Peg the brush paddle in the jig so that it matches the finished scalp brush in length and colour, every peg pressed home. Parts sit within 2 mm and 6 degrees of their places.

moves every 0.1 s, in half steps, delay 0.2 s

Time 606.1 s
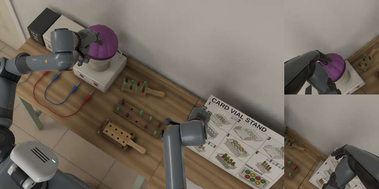C565 R573779352500600500553500585096t517487622i529606624m506607625r482607621e545744243 L477773421500600500447500415096t517513622i529394623m506393625r482393621e399789404

hold
R500496500 L500496500
R500486500e500486500 L500486500e500486500
R500472500e500472500 L500474500e500474500
R498460499e500462500 L498462499e500462500
R498452499e497456501 L499452497e502454501
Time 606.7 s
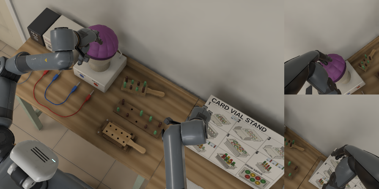C565 R573777353500600500553500585096t517487622i529606624m506607625r482607621e545742243 L477771421500600500447500415096t517513622i529394623m506393625r482393621e399787404

R500448500e497454501 L500448500e504452500
R500454500e499456502 L500454500e502456501
R500460500e500460500 L500460500e500460500
R500460500e500460500 L500460500e500460500
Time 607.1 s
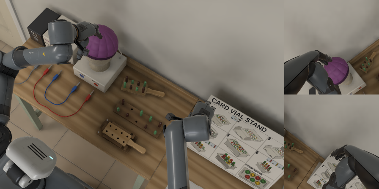C565 R573766352500600500553500585096t517487622i529606624m506607625r482607621e545733243 L477761421500600500447500415096t517513622i529394623m506393625r482393621e400778404

R500460500e500460500 L500458500e500458500
R500460500e500460500 L500458500e500458500
R500460500e500460500 L500460500e500460500
R500460500e500460500 L500462500e500462500
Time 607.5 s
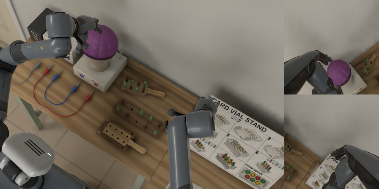C565 R573758353500600500553500585096t517487622i529606624m506607625r482607621e545724243 L477752421500600500447500415096t517513622i529394623m506393625r482393621e400769404

R500462500e501460498 L500462500e498462499
R500460500e500458500 L498458499e500460500
R500458500e500458500 L498458499e500458500
R498460499e501460498 L500462500e498460499
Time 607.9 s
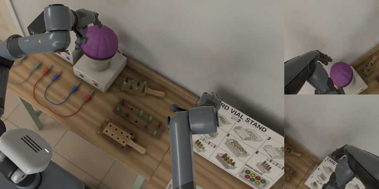C565 R573749353500600500553500585096t517487622i529606624m506607625r482607621e545716243 L477743421500600500447500415096t517513622i529394623m506393625r482393621e400760404

R498472499e504464497 L500472500e496466500
R500484500 L500484500
hold
hold
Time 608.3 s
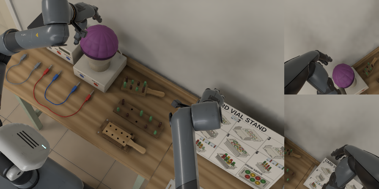C565 R573742352500600500553500585096t517487622i529606623m506607625r482607621e545707243 L477736421500600500447500415096t517513622i529394623m506393625r482393621e399752404

hold
hold
hold
hold
Lr501508501
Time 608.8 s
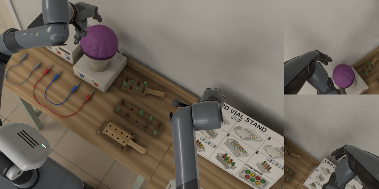C565 R573742353500600500553500585096t517487622i529606623m506607625r482607621e545706243 L477736421500600500447500415096t517513622i529394623m506393625r482393621e399751404

Lr503537497
Lr505562472
Lr504554453
Lr501526453
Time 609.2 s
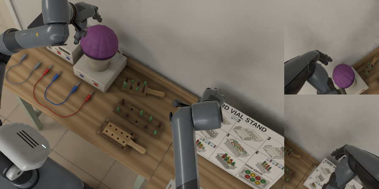C565 R573741353500600500553500585096t517487622i529606623m506607625r482607621e545706243 L477736421500600500447500415096t517513622i529394623m506393625r484419621e399751404

Lr500505473
hold
Lr500500497
L501502498t500495501i499505501m500506500
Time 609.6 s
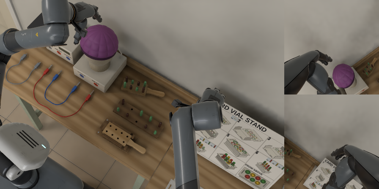C565 R573741353500600500553500585096t517487622i529606623m506607625r482607621e545706243 L477736421500600500447500415096t517513622i529394623m506393625r487460569e399751404

L506508494t500489502i499511501m500511500r500500499e491494500
L511518488t500486502i499511501m500512500e484492500
Re501500498 L514530483t500489501i499512500m500512500e480492498
L520542477i499511500m500512500e479492497
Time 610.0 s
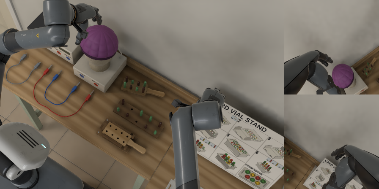C565 R573741353500600500553500585096t517487622i529606623m506607625r482607621e545706243 L478737420500600500447500415088t517507623i528403625m506401625r487460567e399751404

Re503492499 L528550470i499511500m500512500e476484498
L532566463t500497498i499511500m500512500e478482499
L537570461t500492499i499511500m500512500e491490500
L541572458t500490500i499512500m500512500
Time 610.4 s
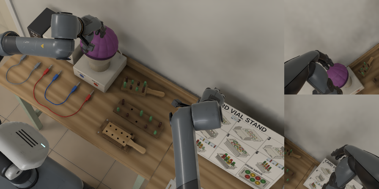C565 R573742352500600500553500585096t517487622i529606623m506607625r482607621e546705242 L483748414500600500447500415064t517497624i527417625m506416625r487460567e394748404

L543580455t500488500i499505500m500507500
L543582455t500489500i499506500m500505500
L543584455t500489500m500503500
L542586452t500499500
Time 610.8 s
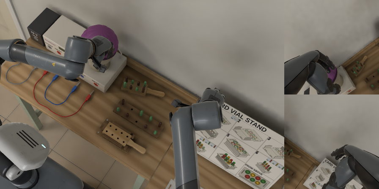C565 R573741353500600500553500585096t517487622i529606623m506607625r482607621e545706243 L492764405500600500447500415040t517485624i526428625m506429625r487460567e396750404

L541582454t500490498i499507498m500507498r500500498
L540580456t500497500i500501500m500501500r500499500e538530493
L539578458t500494499i500502499m500502499r500500499
L538572459t501488497i500504499m500504498r500500498
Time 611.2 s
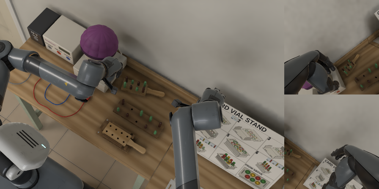C565 R573741353500600500553500585096t517487622i529606623m506607625r482607621e545706243 L501782396500600500447500415025t517476623i525435624m506435624r487460566e404759403

L535566465t500500501i500498500m500498500r500500501
L531556469
L526546473t499506502m500496502
L519534478
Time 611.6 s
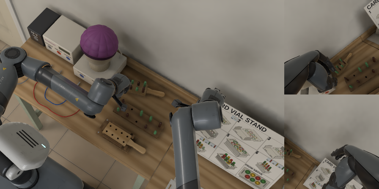C565 R573742353500600500553500585096t517487622i529606623m506607625r482607621e545706243 L510797387500600500447500415019t517470623i525435624m506435623r487460566e413765401

L512524486
L506512494
L501504498
hold
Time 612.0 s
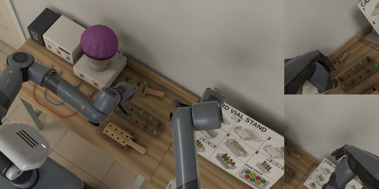C565 R573741352500600500553500585096t517487622i529606623m506607625r482607621e545706243 L514804384500600500447500415025t517474624i525432624m506432625r487459567e417769400

L500500500
hold
L500502500500502500500t500498500m500501500
L500506500500504500500t501492498i500502500m500503499r500500499
L502512501500510500500t500497500i500501501m500502500
L504520502500516500500t500496499i500501500m500502499e485498506
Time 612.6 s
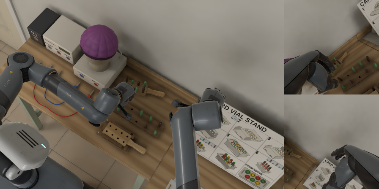C565 R573741353500600500553500585096t517487622i529606623m506607625r482607621e545706243 L514805384500600500446500416025t517474624i525432624m506432625r487459567e418769399

L503528504500520500500t501490498i500504499m500505499r500500498
L503532504501524498500t500502501i500502500m500501501r500500501
L504540502501528498500t500504501m500500501
L504544505500530500500r500500501
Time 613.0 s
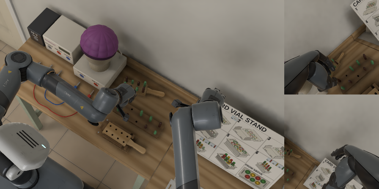C565 R573742352500600500553500585096t517487622i529606623m506607625r482607621e545706243 L514809384500600500438500422015t517467623i525435624m506436624r487459566e415770400

L504546505498532499500m500499500
L506548506498534499500
L506548506500534500500
L506548506500532500500e486500501
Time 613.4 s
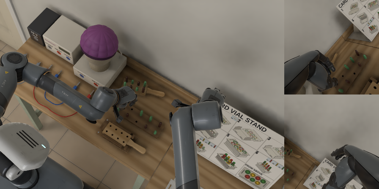C565 R573741352500600500553500585096t517487622i529606623m506607625r482607621e545706243 L515818385500600500422500438018t517470624i525435625m506436625r487459567e410772400

L505544503500530500500
L505540503501530498500
L505536503499526497500
L503532504498522499500
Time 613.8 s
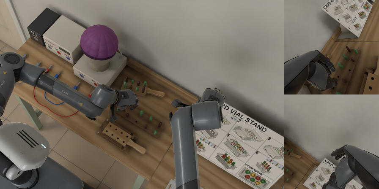C565 R573741353500600500553500585096t517487622i529606623m506607625r482607621e545706243 L517829386499600500409500459019t517470624i525435625m506435625r487459567e407772400

L502524501500516500500
L502516501500512500500
hold
L500502500
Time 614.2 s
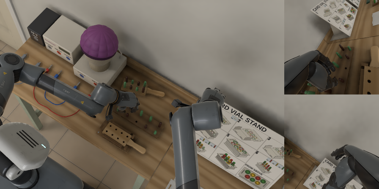C565 R573741353500600500553500585096t517487622i529606623m506607625r482607621e545706243 L518835387500600500403500475019t517470624i525435625m506435625r487459567e407773400

hold
L500500500
hold
L500502500
L500506500
L500510500
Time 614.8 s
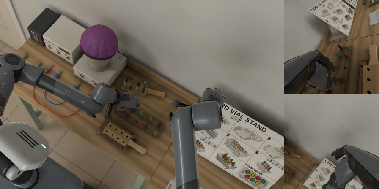C565 R573741353500600500553500585096t517487622i529606623m506607625r482607621e545706243 L518837387500600500403500478019t517470624i525435625m506435625r487459567e407773400

L500512500
L500512500
L500510500
L500510500
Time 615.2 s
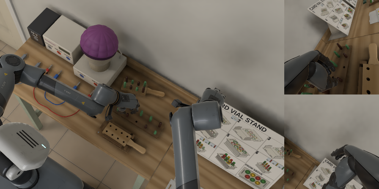C565 R573741353500600500553500585096t517487622i529606623m506607625r482607621e545706243 L518839387500600500403500478019t517470624i525435625m506435625r487459567e407774399

L498510499
L499512497
L501512498
L500512500
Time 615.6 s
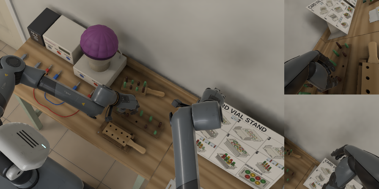C565 R573741353500600500553500585096t517487622i529606623m506607625r482607621e545706243 L518841387500600500403500477019t517470624i525435625m506435625r487459567e407776399

L499512502
L499512502
L500510500
L500510500
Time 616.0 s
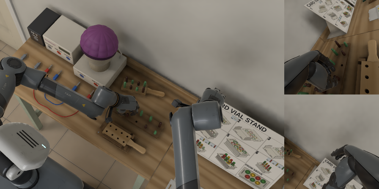C565 R573741353500600500553500585096t517487622i529606623m506607625r482607621e545706243 L518844387500600500403500477019t517470624i525435625m506435625r487459567e407777398

L500512500
L500512500
L500510500
L498510499
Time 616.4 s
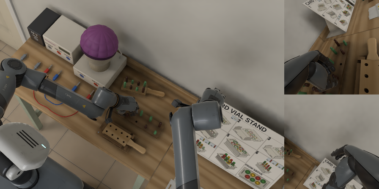C565 R573741353500600500553500585096t517487622i529606623m506607625r482607621e545706243 L518846387500600500403500478019t517470624i525435625m506435625r487459567e407779397

L498512499
L500512500
L500510500
L500506500
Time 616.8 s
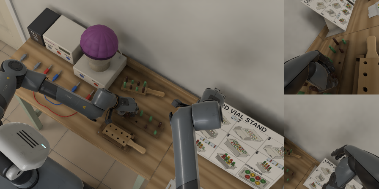C565 R573741353500600500553500585096t517487622i529606623m506607625r482607621e545706243 L518849387500600500403500478019t517470624i525435625m506435625r487459567e407780397

hold
hold
L500500500t500496500i500504500m500504500
Lt500495500i499506500m500505500
Lt500495500i499506500m500505500
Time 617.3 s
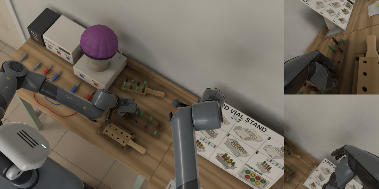C565 R573741353500600500553500585096t517487622i529606623m506607625r482607621e545706243 L518850387500600500403500478018t517470624i525436625m506435625r487459567e407781396

Lt500496500i499506500m500506500
Lt500496500i499506500m500505500
Lt500501500i500501500m500506500
Lt500495498i500504498m500502498
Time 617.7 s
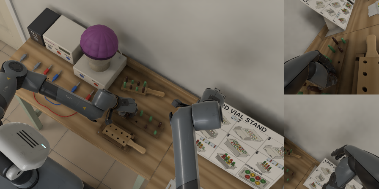C565 R573741353500600500553500585096t517487622i529606623m506607625r482607621e545706243 L518850387500600500403500477007t517466624i524442625m506442625r487459567e408781396

Lt501487496i499507497m500505497r500500498
Lt502481494i499509497m500506497r500500497
Lt502485495i499507497m500505497r500500497
Lm500506497r500500497
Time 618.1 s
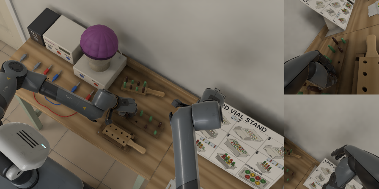C565 R573741353500600500553500585096t517487622i529606623m506607625r482607621e545706243 L518850387500600500403500478004t517464623i524444625m506444624r487459565e408781396

L500496500i499508497r500500497
L500486500r500500497e501486507
L500476500
L498466499m500507497r500500497
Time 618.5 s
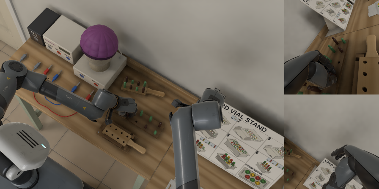C565 R573741353500600500553500585096t517487622i529606623m506607625r482607621e545706243 L518849386500600500403500477003t517463623i524444625m506444624r487459561e407781396

L493464492t501486495i499509497
L483466477r500499498
L473476462t501485495r500499498
L464488449
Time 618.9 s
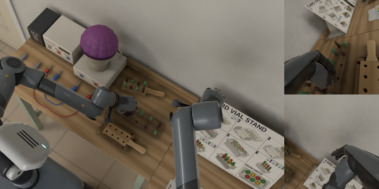C565 R573741353500600500553500585096t517487622i529606623m506607625r482607621e545706243 L517842385500600500403500477003t517463623i524444625m506444624r487459558e407777398

L460496444t502483494i499510496m500508496r500499499
L460500444t502482493m500509496e475508496
L463500450
L471502457i499510496r500499500
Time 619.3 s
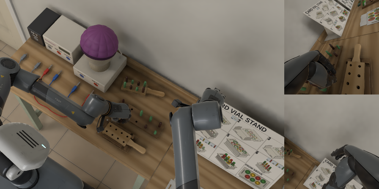C565 R573741352500600500553500585096t517487622i529606623m506607625r482607621e545706243 L509840374501600500403501477003t517463623i524444625m506444624r487458557e401778398

L475506466
L480508473
L485512481
L492514486
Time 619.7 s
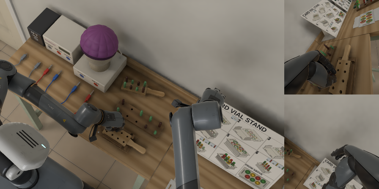C565 R573741352500600500553500585096t517487622i529606623m506607625r482607621e545706243 L503841365500600500403500477002t517463623i524444625m506444625r486457557e397781396

L495514493
hold
hold
hold
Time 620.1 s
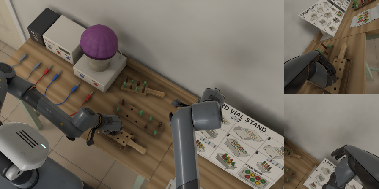C565 R573741353500600500553500585096t517487622i529606623m506607625r482607621e545706243 L502843363500600500403500477002t517463623i524444625m506444625r486457557e396783395

L500500500499502497500
L498504499500500491500
L496506498500500488500
L496506498
L498506499499500497500
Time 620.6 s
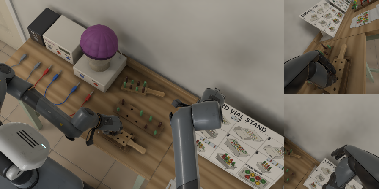C565 R573741353500600500553500585096t517487622i529606623m506607625r482607621e545706243 L502844363503600500403503478002t517463623i524444625m506444625r486457557e394784394

L501506498
L501506498
L500506500
L500506500
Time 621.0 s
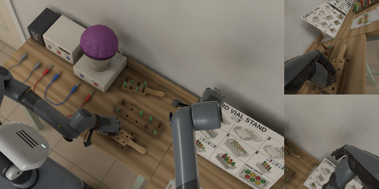C565 R573741353500600500553500585096t517487622i529606623m506607625r482607621e545706243 L502845363507600499403506478002t517463623i524444625m506444625r486457557e392786393

L500506500
L500506500
L500506500t502485495i499509497m500508496
L500508500t502483493i499510496m500509495
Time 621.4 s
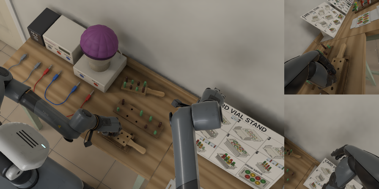C565 R573741353500600500553500585096t517487622i529606623m506607625r482607621e545706243 L502846363507600499403506478002t517463623i524444625m506444624r486457557e392786393

L500510500
L500500500
hold
hold
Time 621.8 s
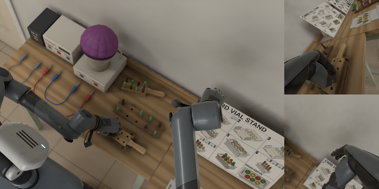C565 R573741352500600500553500585096t517487622i529606623m506607625r482607621e545706243 L502847362507600500403507478002t517463623i524445625m506444624r486457557e392787393

hold
hold
hold
hold
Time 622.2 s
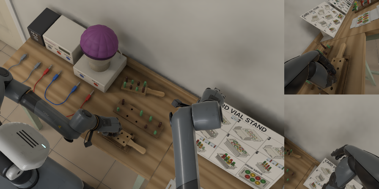C565 R573741353500600500553500585096t517487622i529606623m506607625r482607621e545706243 L502847362506600499403506478002t517463623i524445625m506444624r486457557e392786393

L500504500
L500510500
L499516502
L499516502
hold
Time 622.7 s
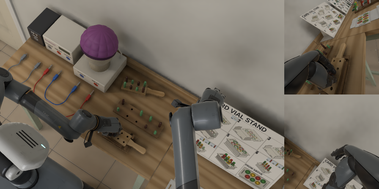C565 R573741352500600500553500585096t517487622i529606623m506607625r482607621e545706243 L502847362507600500403507478002t517463623i524445625m506444624r486457557e393787392

hold
L499512502
L497512501
L498512499
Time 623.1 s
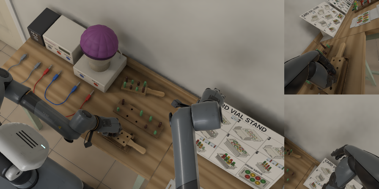C565 R573741352500600500553500585096t517487622i529606623m506607625r482607621e545706243 L502848363507600500403507478002t517463623i524445624m506444624r486457557e392787392

L500512500
L500514500
hold
hold
Lt503478492i499512496m500510496
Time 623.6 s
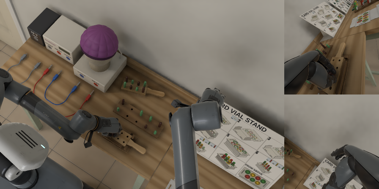C565 R573741352500600500553500585096t517487622i529606623m506607625r482607621e545706243 L502848362507600500403507478002t517463623i524445624m506444624r486457557e392788392

L499518502t504475490i499513495m500511495
L499520502t504474489i499514494
L497522501m500512494
Lt503474489
hold
L499524502
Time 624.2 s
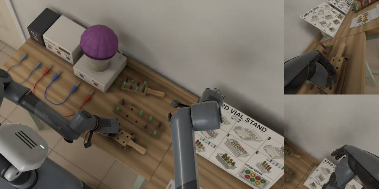C565 R573741352501600500553500585096t517487622i529606623m506607625r482607621e545706243 L502848362508600500403507478001t517463623i524446624m506445624r486457557e392788392

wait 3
L499522502
hold
hold
L504502502500500500500t502481493i499509496m500508496
Lt501494498i500503499m500503499
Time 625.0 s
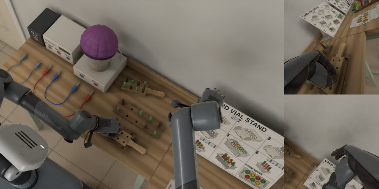C565 R573741352501600500553500585096t517487622i529606623m506607625r482607621e545706243 L502848362507600500403507478001t517463623i524446624m506445624r486457557e392788392

Lt500501500i500499500m500499500
Lt500501500
Lt500501500i500498500m500498500
Lt500501500i500497500m500497500
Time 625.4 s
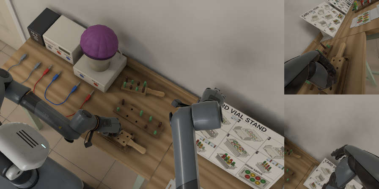C565 R573741352500600500553500585096t517487622i529606623m506607625r482607621e545706243 L502848363507600500403507478005t517466623i524445625m506444624r486457557e392788392

Lt500503500i500496500m500496500
hold
Lt500503500
L498502499
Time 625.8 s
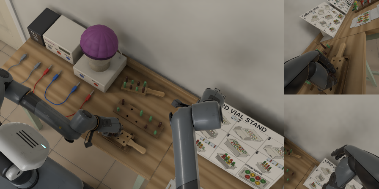C565 R573741352500600500553500585096t517487622i529606623m506607625r482607621e545706243 L502848363507600500403507478010t517467623i525441624m506440624r486457557e392788392

Lt500502500
L496502498499500502500t500502500
L496496500
L497482501t500502500
L501468503t500499500i500498500m500499500r500501503
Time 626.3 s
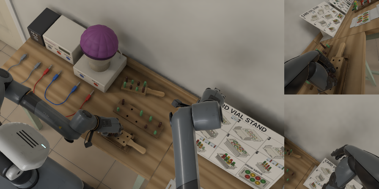C565 R573741352500600500553500585096t517487622i529606623m506607625r482607621e545706243 L502848363506600499403506478013t517469623i525440625m506439624r486457557e392788392

L503462515i500497500r500502506
L506460531t500499501m500499500r500503507
L511474551r500501506
L512488566m500499500
